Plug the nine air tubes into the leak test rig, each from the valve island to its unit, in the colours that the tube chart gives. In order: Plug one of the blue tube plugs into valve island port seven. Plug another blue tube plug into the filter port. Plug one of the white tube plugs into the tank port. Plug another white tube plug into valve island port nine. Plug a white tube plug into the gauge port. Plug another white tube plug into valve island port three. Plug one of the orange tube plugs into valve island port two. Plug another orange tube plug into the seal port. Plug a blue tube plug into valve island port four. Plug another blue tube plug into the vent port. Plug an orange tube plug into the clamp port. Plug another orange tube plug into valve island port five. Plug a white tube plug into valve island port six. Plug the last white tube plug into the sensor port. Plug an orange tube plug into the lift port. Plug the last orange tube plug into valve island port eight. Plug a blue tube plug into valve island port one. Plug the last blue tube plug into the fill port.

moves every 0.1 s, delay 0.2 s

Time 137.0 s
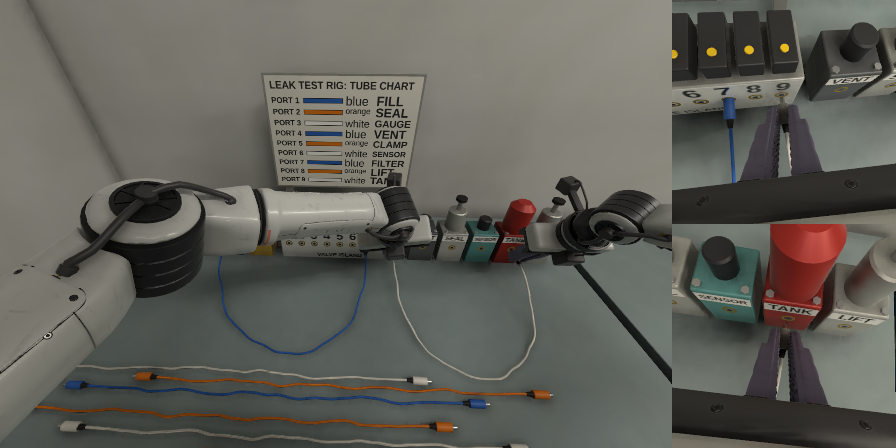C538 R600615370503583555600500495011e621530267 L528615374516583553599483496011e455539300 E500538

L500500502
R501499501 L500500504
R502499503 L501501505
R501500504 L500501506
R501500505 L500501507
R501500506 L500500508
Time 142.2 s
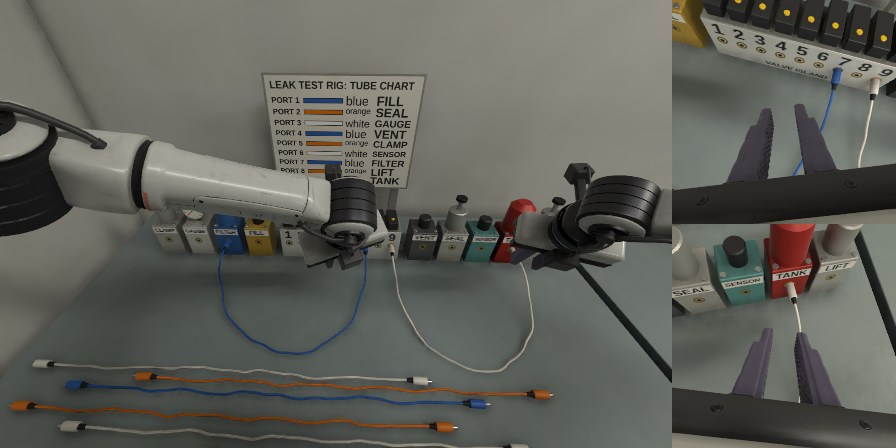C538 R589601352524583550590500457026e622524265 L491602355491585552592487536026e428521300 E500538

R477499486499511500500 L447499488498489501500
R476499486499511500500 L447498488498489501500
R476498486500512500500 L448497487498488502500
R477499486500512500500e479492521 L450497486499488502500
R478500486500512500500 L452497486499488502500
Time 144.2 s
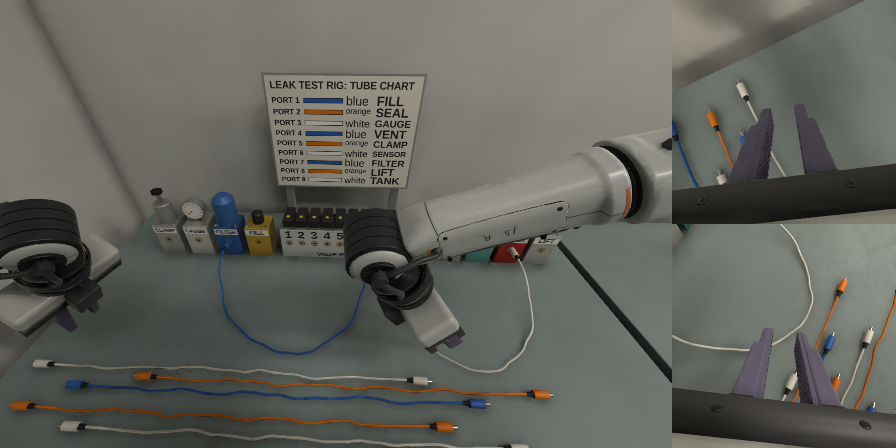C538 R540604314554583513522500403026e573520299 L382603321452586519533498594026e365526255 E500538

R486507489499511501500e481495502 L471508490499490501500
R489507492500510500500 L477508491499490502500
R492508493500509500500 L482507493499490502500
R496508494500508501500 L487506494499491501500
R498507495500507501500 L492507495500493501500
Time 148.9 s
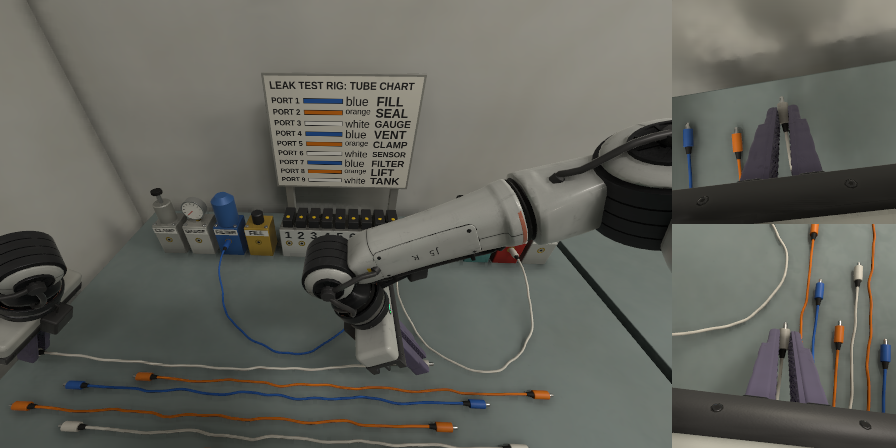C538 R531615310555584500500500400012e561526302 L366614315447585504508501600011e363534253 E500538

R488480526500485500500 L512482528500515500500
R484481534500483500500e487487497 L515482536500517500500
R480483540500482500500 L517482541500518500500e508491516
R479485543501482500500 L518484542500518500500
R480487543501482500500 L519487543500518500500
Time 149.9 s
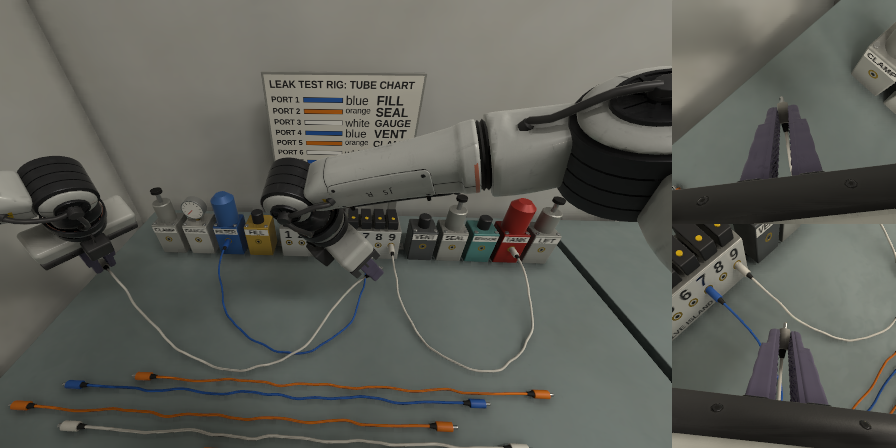C538 R513599348545583532559499419012e549519300 L383599352459584535566501575011e371527267 E500538

R475503518500481500500 L521501516501518500500
R474505514501481500500 L522502513500518500500
R473506512501482500500 L523503512500518499500e502498502
R473506512500482501500 L523505510500518499500
R473507512500482501500 L522506509500518500500
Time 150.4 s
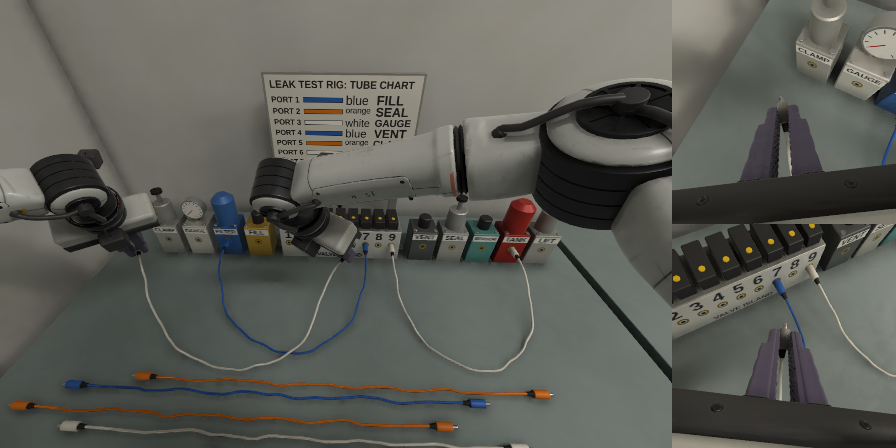C538 R499600357532583546583499444012e544521300 L395600362473584547587501548011e372527268 E500538

R475508512500482500500 L521508509500518500500
R478510512500482500500 L520509511500518500500
R481510514500483501500 L516510512500517500500
R485509515500484501500 L513510512500516499500
R490509513500485500500 L509510512500515499500
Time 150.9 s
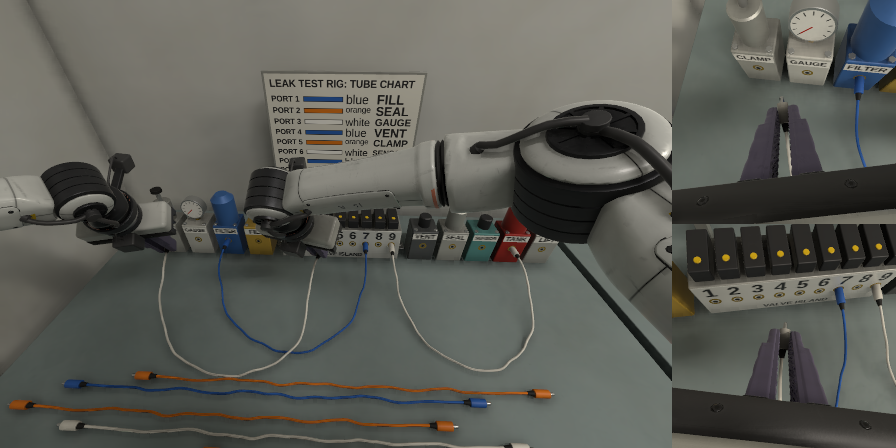C538 R486605364514584553597499475012e542525300 L406604368490584553599502517011e373529270 E500538

R493510512501487500500 L507510512501513500500
R497511514501491501500 L505511513501509500500
R500512515500495501500 L503513514500505500500
R501513515 L501514514
R500513513 L499513512
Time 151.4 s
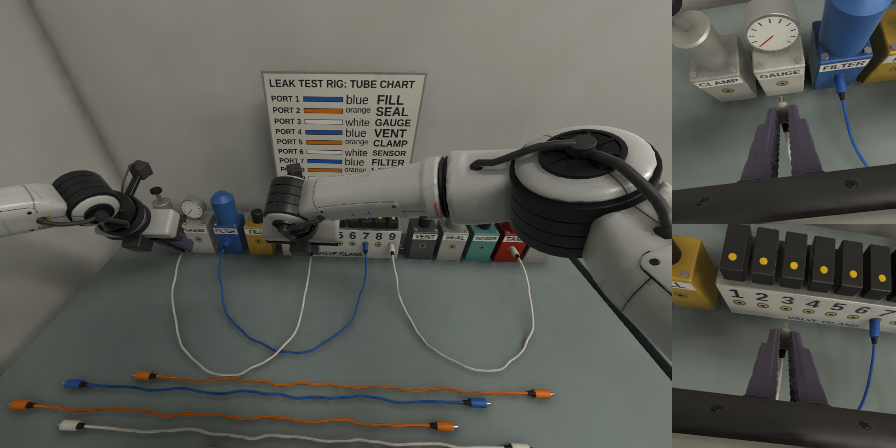C538 R483610372503584555600500495012e544530301 L410610375501584554600501496011e376532273 E500538

R500507507 L499508507
R501502502
hold
hold
R499500501
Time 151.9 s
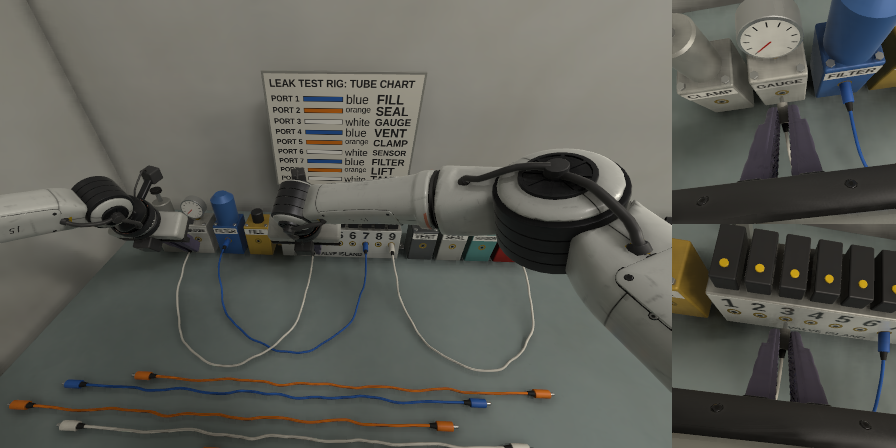C538 R483614376503584555600500495012e542533301 L410614379501584554600501496011e378534276 E500538

R499500502
R499500503 L500500501
R499500505 L501500503
R499500505 L502500505
R500500506 L501500506
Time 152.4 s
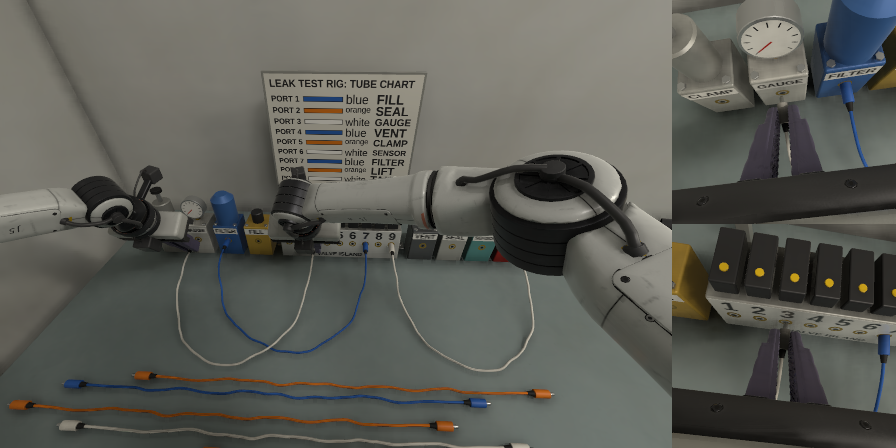C538 R483614377503584555600500495012e541534301 L410614379501584554600501496011e378534277 E500538

R500500507 L501501506
R500499509 L501501507
R500499509 L501501508
R500499510 L501500510
L501500510
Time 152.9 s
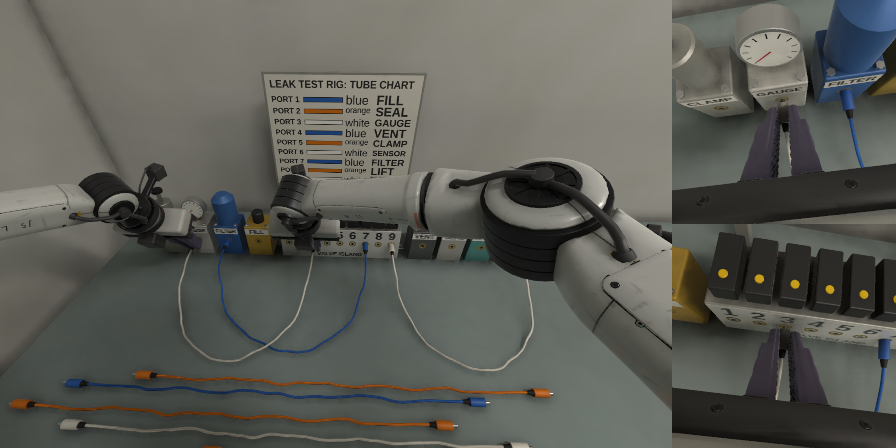C538 R483614379503584553600500495012e540535301 L410614382501585553600501496011e380534279 E500538

L501500510
L501500508
hold
hold
R500500504 L501499505
R500501502 L501499503
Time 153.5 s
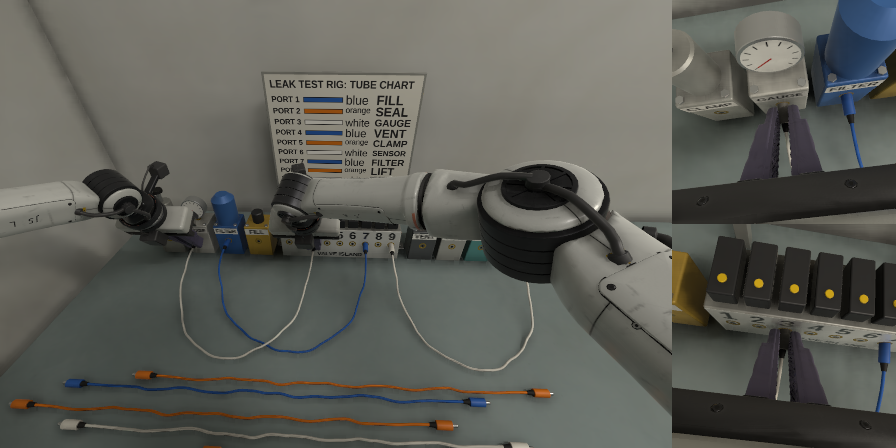C538 R483614380503584554600500495012e539536301 L410614383501585552600501496011e381534280 E500538

R500501500 L501500501
R500502498 L501500500
hold
L501500500
hold
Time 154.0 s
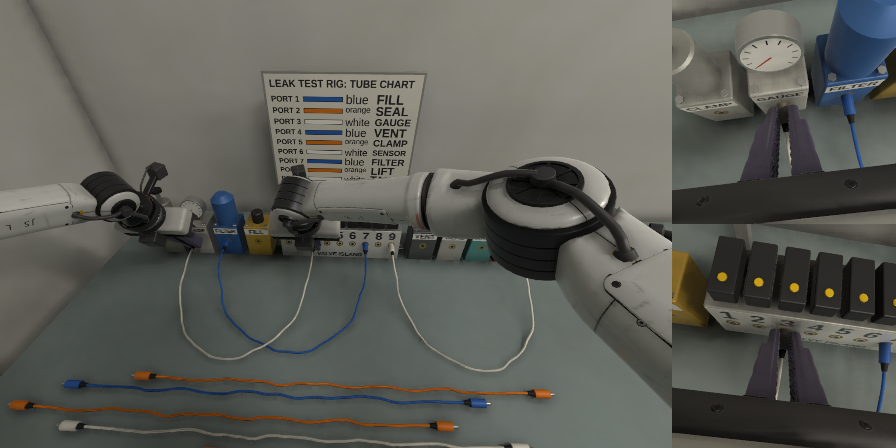C538 R483614379503583556600500495012e541535301 L410614382501584554600501496011e380534279 E500538

hold
R500502498499500500515 L501500499500500500514
R500502498499500500508 L501500499500500500509
hold
hold
hold
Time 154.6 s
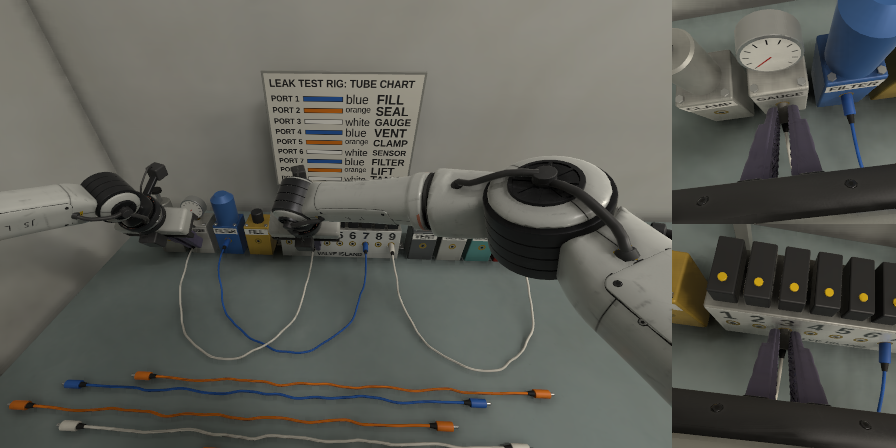C538 R483614379503583556600500495012e541535301 L410614382501584554600501497011e380534279 E500538

hold
hold
hold
hold
hold
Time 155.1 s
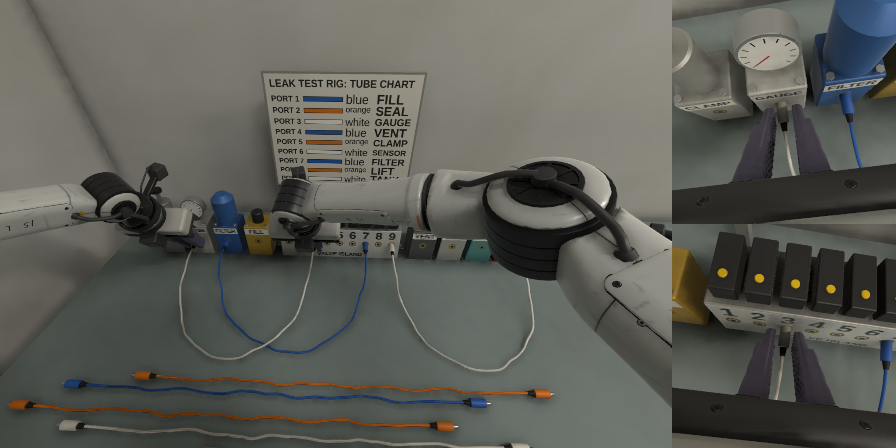C538 R483615378503583555600500495020e541535301 L411614382501584554600501496020e380534279 E500538

R500493497 L500493497e498494498
R500486493 L500486493
R501481490 L500481489
R500482488 L499482487
R500484487500502500500 L499484487500498500500
R502488484500505500506 L498489485500495500505
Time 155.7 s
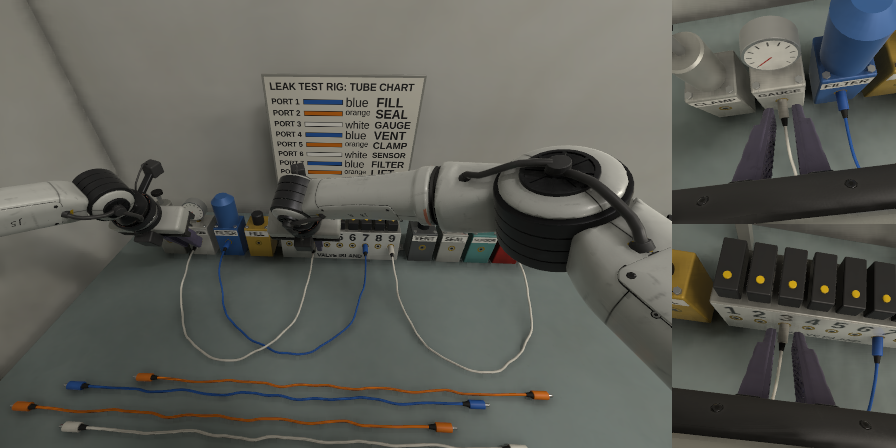C538 R483610375503583555600500495020e544530301 L410609378501584554600501496020e377532275 E500538

R507492482499509500500 L497492482500491500500
R512493481499513500500 L497494480499488500500
R521495479500515499500 L499495479499485500500
R528495477500516499497 L500496478500484500497
R535496476500516500500 L501496478500484500500e500493498
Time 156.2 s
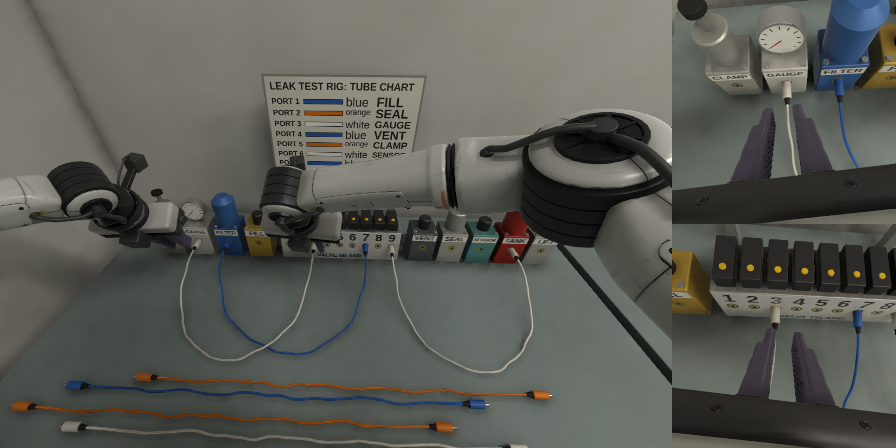C538 R487604366511584554598500479026e546523301 L409604369493584553599501512025e374529270 E500538

R539497476499516500500 L502495478500484500500
R544498476499517500507 L503495478500483500500
R546497475499517500500e524487497 L502496478499483500500
R546498475499517499500 L502498477499484500500
R546498475499517499500 L502499476500484500500
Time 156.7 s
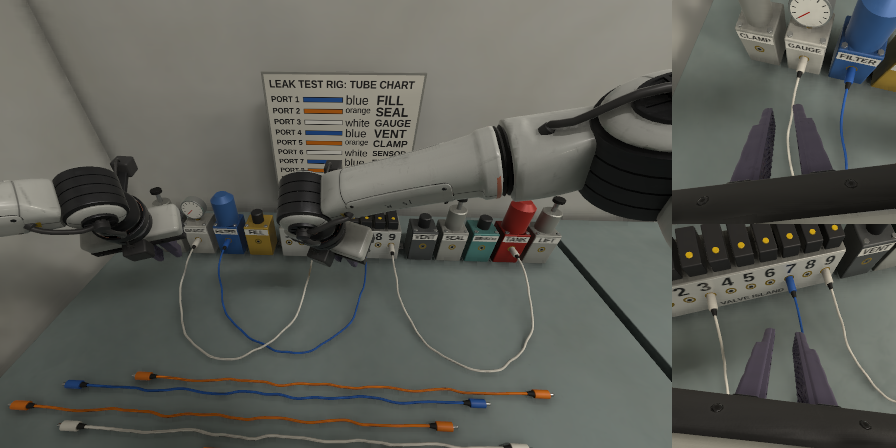C538 R508601352526583548587501451022e559516300 L410600356477584549591501542022e374526271 E500538

R544499475499517500500 L501501476500484500500
R542500474499517500500 L501502476499484500500
R541501472500517499500 L501501476499484500500
R542501470500516499500 L502501474500484500500
R544501467499516499500 L502502471500483500500
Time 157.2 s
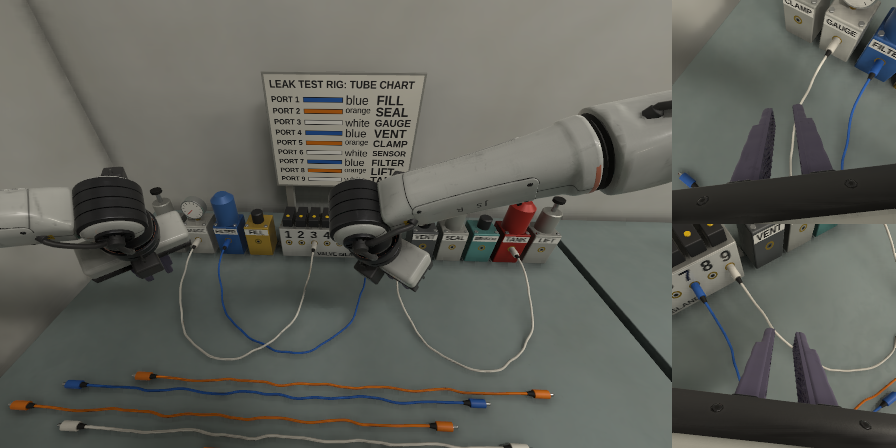C538 R532600338540584538568501426023e573513297 L410600343463584540574501567022e376525273 E500538

R545501465499517500500 L502502469499483500500
R546502466499517500500 L502503468499484500500
R547504467499517499500e532498485 L501505468500484500500e505499505
R545506468499517499500 L501507469500483500500
R541507469499517500500 L502507470499483500500
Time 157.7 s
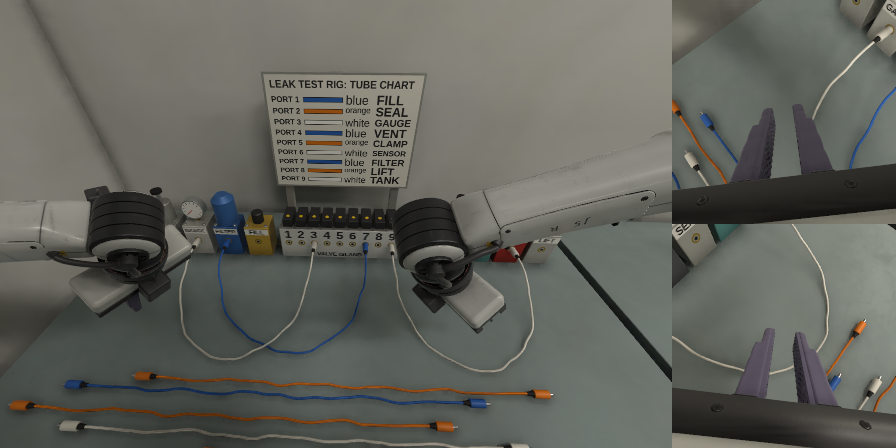C538 R554601322549584525545501411023e587512292 L411601328454584528553500585022e378526275 E500538

R537508472499516500500 L502509472499484500500
R533508476500516499500 L501510475500484500500
R526509481500515499500 L502511480500485500500
R518509485499514500500 L502510486499486500500
R511509490499513500500 L501509492499488500500
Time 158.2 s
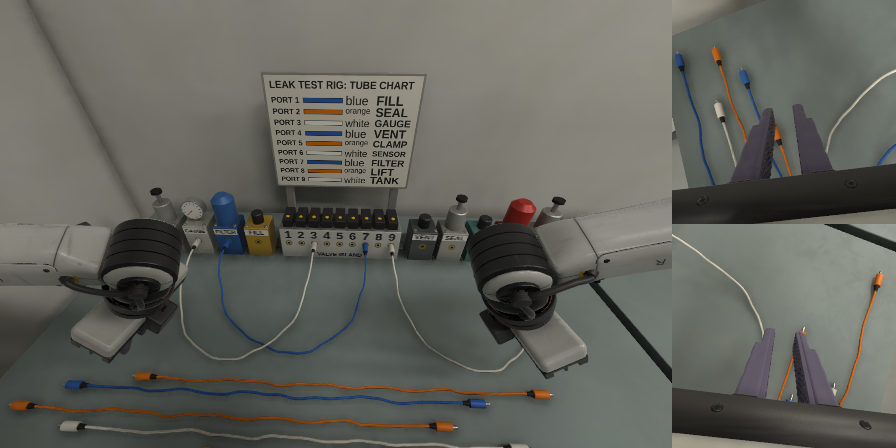C538 R577606305554584507513500401023e605515281 L412606311447584511521500598022e381529279 E500538

R505510494500510499500 L500509496500490500500
R501515497500506499500 L500514499500494500500
R500520498500502500500e495508507 L500518500
R500521499 L500519501
R501519499e500513504 L501517501
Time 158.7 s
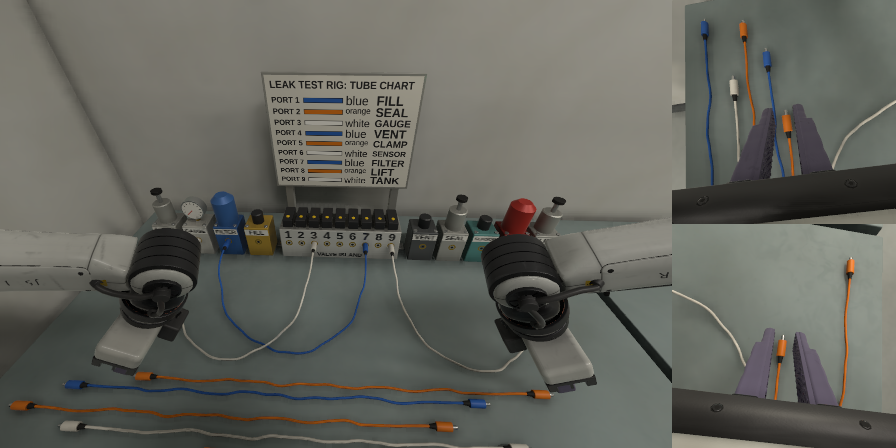C538 R581612300555583497495499400023e606520283 L413612307446584501504501600022e384533282 E500538

R501511499 L501511500
R500504500
hold
hold
R499501500 L500501500
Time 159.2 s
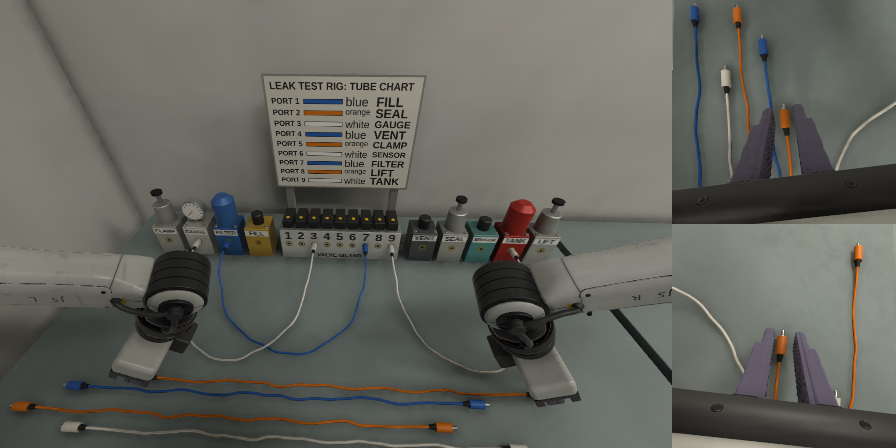C538 R581620300555583497495500400023e605524284 L413619307446584501504501600022e385535283 E500538

R498503501 L500503500
R496504501 L500505500
R496504500 L500506501
R497505500 L500506500
R499506500 L500506500
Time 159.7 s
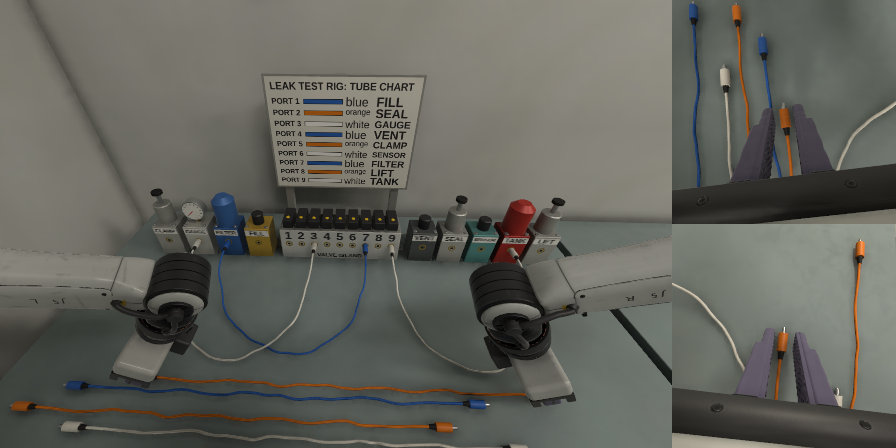C538 R580621300555584497495500400023e604525285 L413620307446584501504501600022e385536283 E500538

R500506500 L501506500500500499500
R500506500 L501506500
R499506500e501507500 L500505502
R499506500 L500504504e502500502
R500504500e503510499 L500503504
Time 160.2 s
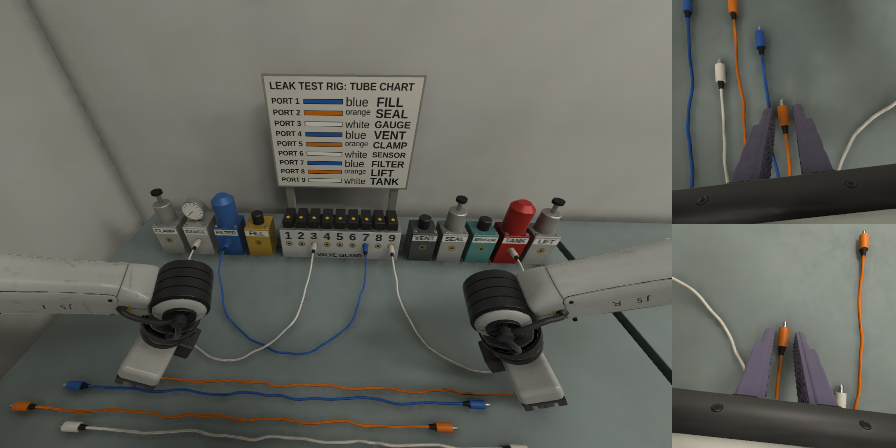C538 R579624300555584497495500400023e603527286 L413624308447585501504501600022e385538284 E500538

R500503500 L500503502
hold
hold
R500500501500500500477 L500500500500500500478
hold
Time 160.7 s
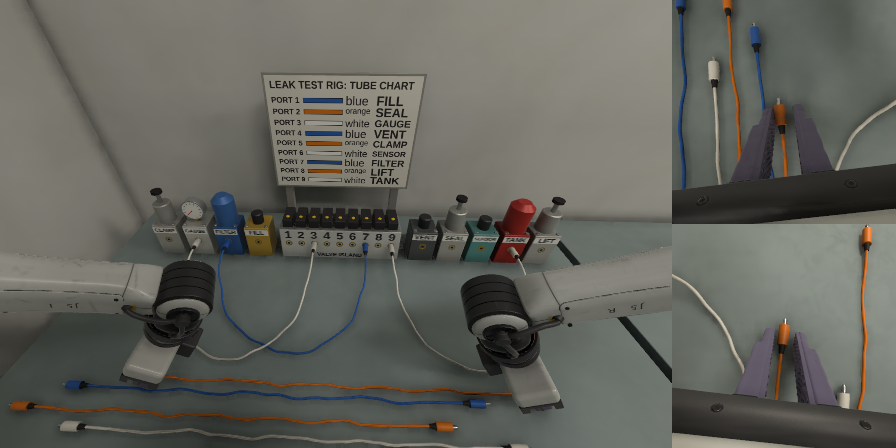C538 R579625300555584497495500400023e604529286 L413625309447585501504501600022e386537284 E500538

R500500500
hold
hold
hold
hold
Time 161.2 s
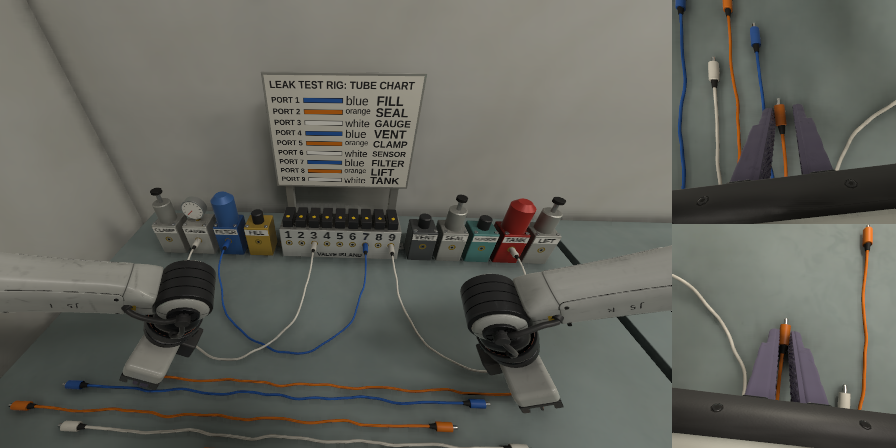C538 R579625300555584497495500400011e604529286 L413625309447585501504501600022e386537284 E500538

hold
hold
hold
R500500500500500500514
R500500500500500500507
hold
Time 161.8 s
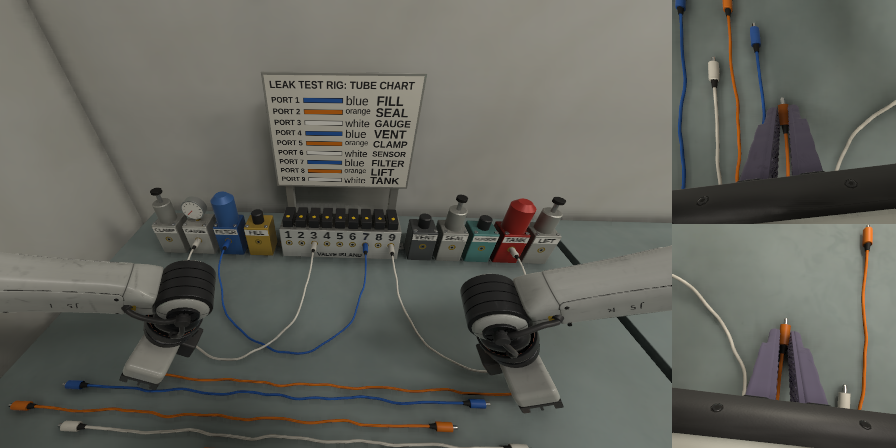C538 R579625300555584497495500400011e604529286 L413625309447585501504501600012e386537284 E500538

hold
hold
hold
R501499500
R502498500
